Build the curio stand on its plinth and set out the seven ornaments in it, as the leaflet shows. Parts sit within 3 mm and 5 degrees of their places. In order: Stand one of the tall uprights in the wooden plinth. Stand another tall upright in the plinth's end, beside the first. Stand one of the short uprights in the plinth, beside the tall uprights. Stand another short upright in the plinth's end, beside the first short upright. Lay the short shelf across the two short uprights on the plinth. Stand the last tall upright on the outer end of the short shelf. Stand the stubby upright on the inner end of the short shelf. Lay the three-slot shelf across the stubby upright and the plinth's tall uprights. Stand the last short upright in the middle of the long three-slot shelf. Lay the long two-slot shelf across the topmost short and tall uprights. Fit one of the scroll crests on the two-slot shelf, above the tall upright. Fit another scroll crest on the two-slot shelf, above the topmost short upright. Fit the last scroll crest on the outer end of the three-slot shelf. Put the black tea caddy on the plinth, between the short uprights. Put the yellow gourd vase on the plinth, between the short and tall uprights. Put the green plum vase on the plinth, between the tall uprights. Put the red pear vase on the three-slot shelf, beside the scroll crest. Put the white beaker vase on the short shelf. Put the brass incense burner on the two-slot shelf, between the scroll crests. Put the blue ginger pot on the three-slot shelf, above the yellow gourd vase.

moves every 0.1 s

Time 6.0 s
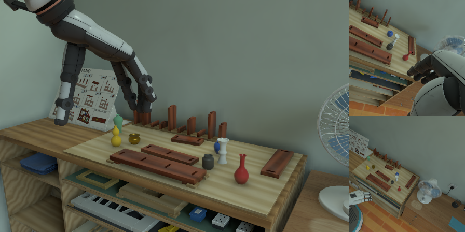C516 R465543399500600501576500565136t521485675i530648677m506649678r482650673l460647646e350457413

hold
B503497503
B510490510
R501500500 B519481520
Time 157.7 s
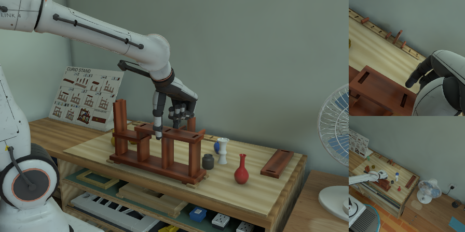C516 R497581483493600507553498585047t522519677i522614678m509561600r485558586l469557578e404494394

Rt499500500m499501505r500500503l500500504
Rr500500503l500500503
Rr500500503
Rr500500503
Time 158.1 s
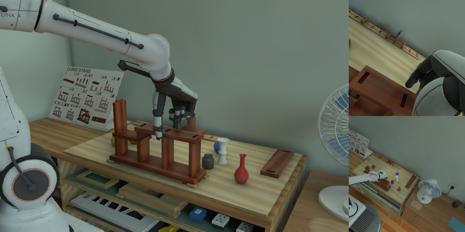C516 R497581483493600507553498585047t521519677i522614678m508562605r486558591l469556584e404494394

R500499500r500500503l501499501
R501494499
R501488499
R502480500
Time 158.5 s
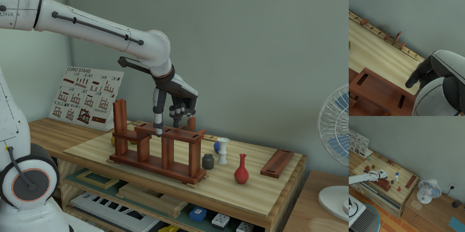C516 R497577483493599507553498585047t521519677i522614678m508562605r486558593l470555585e404495394

R502475504t500501500i500499500
R503478515499500499500
R504485527499500498500
R505491536500500497500t500505500i500496500m500500499l500500499
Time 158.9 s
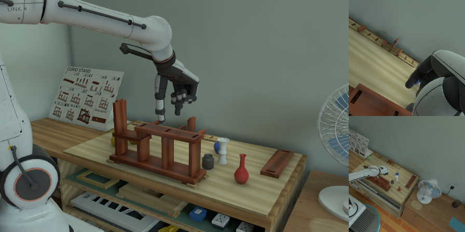C516 R499569491495600506553498585046t521520677i522613678m508562605r486558593l470555585e407494394

R506495541500500496500t500502500i500498500m501500500l501500500
R506499543501500496500t500504500i500496500l500500499
R506500543501500496500t499500500i499500500m500500501l500500501
R507501543501500496500t500499500
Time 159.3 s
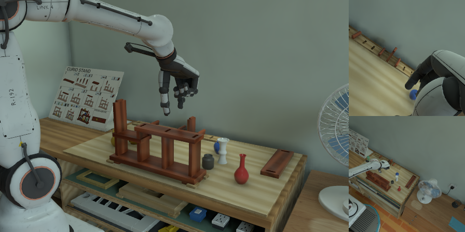C516 R502568510500600505553496585041t521523677i521610678m509562605r486558593l469555585e417492401

R508502542501500496500t500499500i500501500
R510506541r500499501l501500500
R511510541
R512512541
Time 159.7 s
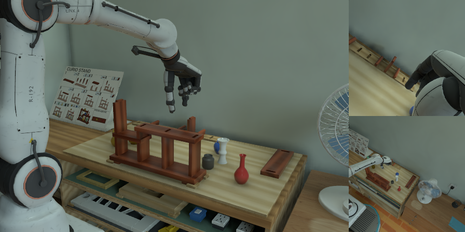C516 R506572528502600504553495585043t521522677i521610678m509562606r486557594l470555585e427493413

R511512541
R511511539
R511511540
R512511539
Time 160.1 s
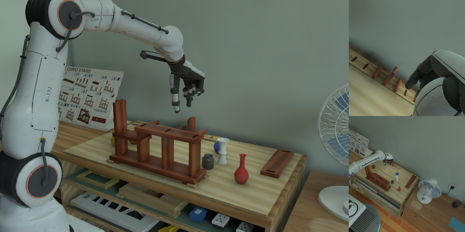C516 R511577546502600504553496585043t521522677i521610678m509562606r486557594l470555585e437497428

R513512539
R514513540
R514512540
R513511541
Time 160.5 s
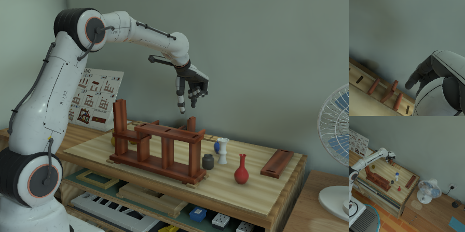C516 R516582564502600504553496585043t521522677i521610678m509562606r486557594l470555585e445505443

R512512539
R509516527
R506518515
R504515506
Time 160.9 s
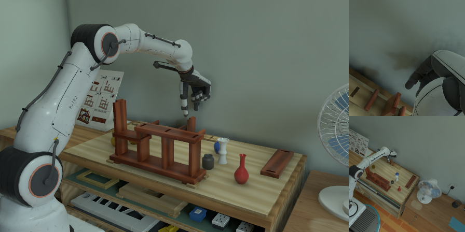C516 R520589574502600504553495585043t521522677i521610678m509562606r486557594l470555585e451513454

R502512502
R501506500
hold
hold
hold
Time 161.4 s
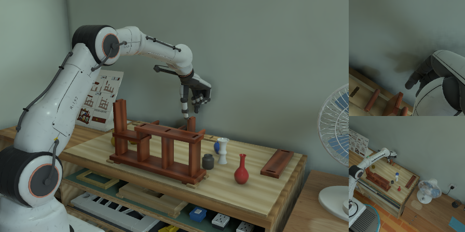C516 R520592575503600506553494585043t521522677i521610678m509562606r486557594l470555585e452514454

hold
R499501499
R499504500501500499500
R499507500
R500508500
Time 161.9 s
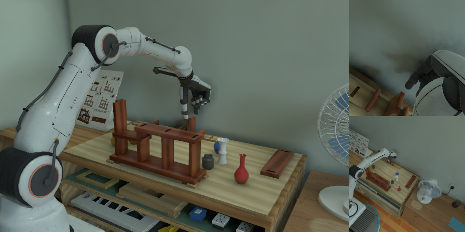C516 R520594575503600506553493585043t521522677i521610678m509562606r486557594l470555585e451514454

R500509500
R500510500
R500510499
R499509499
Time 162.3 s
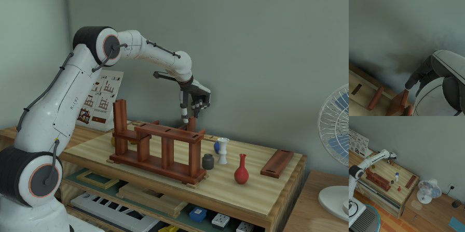C516 R520598576503600506553493585043t521522677i521610678m509562606r486557594l470555585e452515455

R500506499
R500504499
R500502499
hold
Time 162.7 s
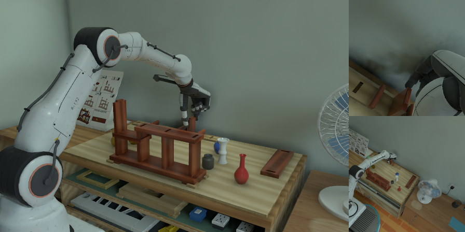C516 R520601576503600506553493585043t521522677i521610678m509562606r486557594l470555585e452515456

hold
hold
Rt500506500i500495500
hold
Rt500506500i500494500
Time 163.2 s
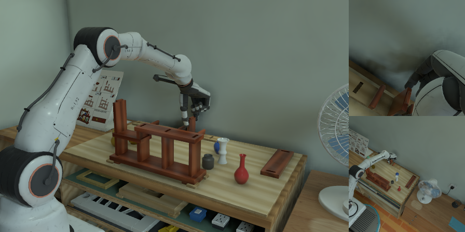C516 R520601576503600506553493585036t521527677i522606678m509562605r486557594l470555585e452515456

Rt500505500i500494500
Rt500504500i500494500
Rt500499500i500499500
Rt501511498i501488498m500500498r500501498l500501498
Rt502524495i503476494m500499495r500500496l501500496
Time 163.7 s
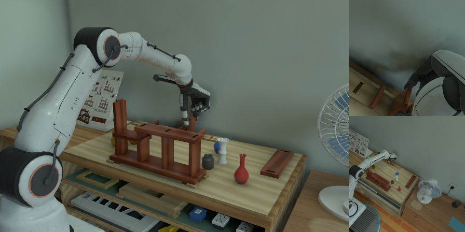C516 R520601576503600506553493585032t521529677i522603678m509562605r486557594l470555585e452515456

Rt503535491i504466490r500500496l501500496
Rm500500495r500500496l501501496
Rt503535490m500500495r500500496l501501496
R500496499r500501496
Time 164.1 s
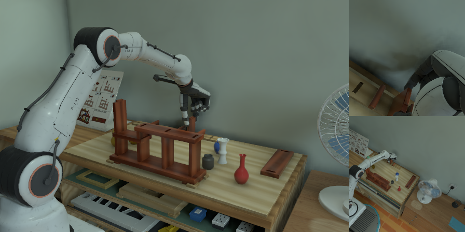C516 R520601576503600506553493585029t522531676i522601678m509562598r486557588l470556579e452515456

R500492499i504467491m500500496r500501496l500501497
R499485498m500500496r500501496l500501497
R498480496
R498475493t502533491i505466490m500501496r500501496l500501497
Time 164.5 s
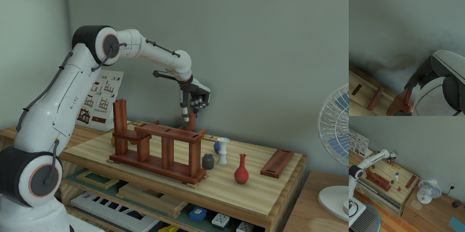C516 R520596575504600507553493585029t522532676i521602678m509562593r486558584l470558575e451514454

R497471489
R497471480
R496474468500500500500m500502498r499502498l500501499
R495478461
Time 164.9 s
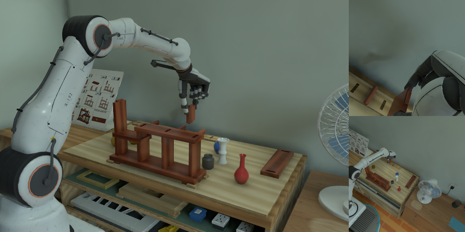C516 R518584567504600507553492585030t522531676i521602678m509563590r486559581l469559573e447507446

R494479459
R494479459
R494478459
R495478459
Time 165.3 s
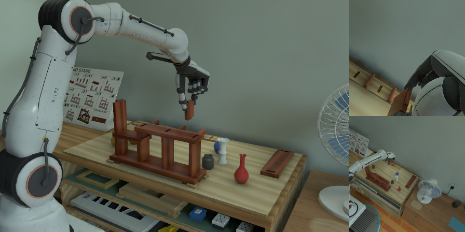C516 R516575550505600508553491584030t522531676i521602678m509564589r485560580l469559573e440499431

R496479459
R496479458
R496478458
R496478458
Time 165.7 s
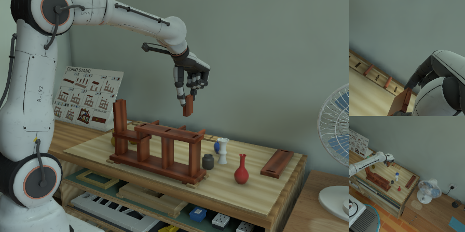C516 R514566532504600508553491584030t522531676i521602678m509564589r485560580l469559573e432494418

R495479458
R493482459
R490485458
R486489458
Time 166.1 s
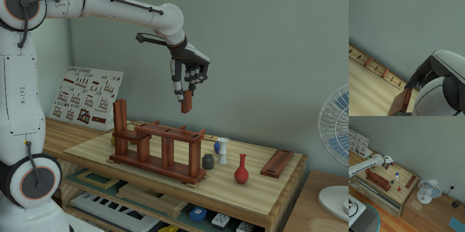C516 R511558514504600508553491584030t522531676i521602678m509564589r485560580l469559573e422492406

R483492459
R481495459
R480497459
R480499459
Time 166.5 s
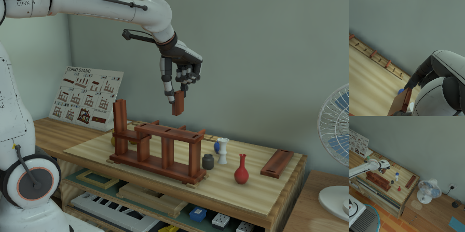C516 R503556496505600508553491584030t522531676i521602678m509564589r485560580l469559573e408494394

R481500461
R483505467
R489513479
R495518490
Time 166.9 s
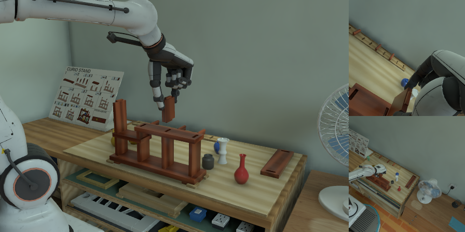C516 R496559483505600508553491584030t522531676i521602678m509564589r485560580l469559573e397497387

R499515496t501533491r500502499
R500509498
R500504499
hold
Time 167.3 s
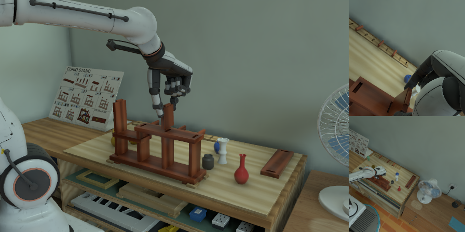C516 R496563482504600507553492585030t520532676i521602678m509564589r486561579l469559573e396497387

hold
hold
R501499502
R502500504500500501500
R502501505500501502500
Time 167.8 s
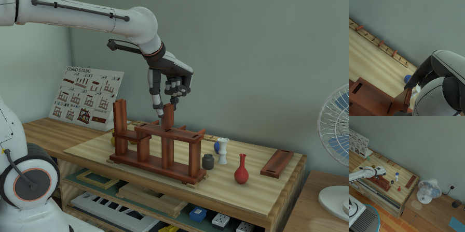C516 R496563483503600507553493585030t520532676i521602678m509564589r486561579l469559573e397497388

R502502504500501502500
R501502502
R500502500
R499502500
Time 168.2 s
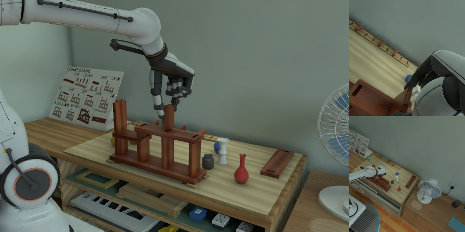C516 R496564484501600506554494584030t520532676i521602678m509564589r486561579l469559573e399496389

R500502499
R500503499
R500503499
R500503500
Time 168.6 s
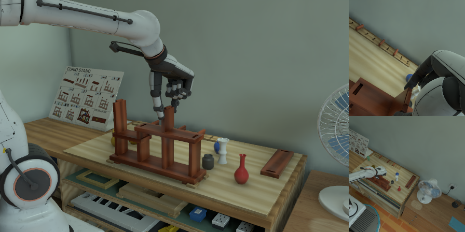C516 R496566483501600506554494584030t520532676i521602678m509564589r486561579l469559573e399496389

R501502500
R500502500
R500502500
R500503500
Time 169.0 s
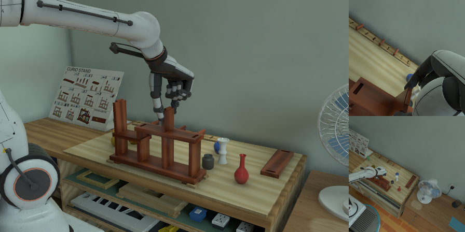C516 R496566484502600506554494584030t520532676i521602678m509564589r486561579l469559573e399496389

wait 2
R500502500
R500501499t502525494i504474493
Rt500509499i501491499
Rt500499500i500501500
Rt500499500
Rt500498500i500501500
Rt500498500i500501500
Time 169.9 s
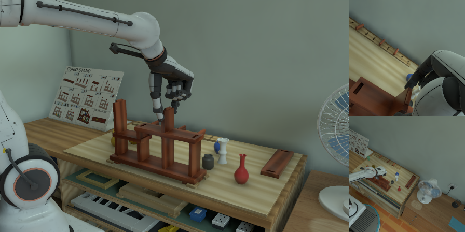C516 R496567483502600506554494584034t520529676i521605678m509564589r486561579l469559573e399497389

Rt500494500i500505500m500499502r500499502l500499502
Rt501493500i501508500m500499508r500500505l500500504
Ri500505500m500499508r500497508l501497507
Rt501498500m500500509r500499504l501499504
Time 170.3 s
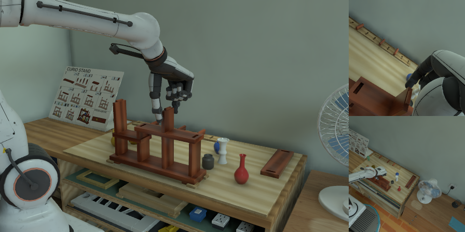C516 R496567483501600506554494584043t521522677i521611678m509563596r486560584l469558577e399497389

Ri500499500m500499508r500496506l501498506
Rm500499507r500498506l501498504
Rr500499506l501498504
Rm500500502r500500503l500500502
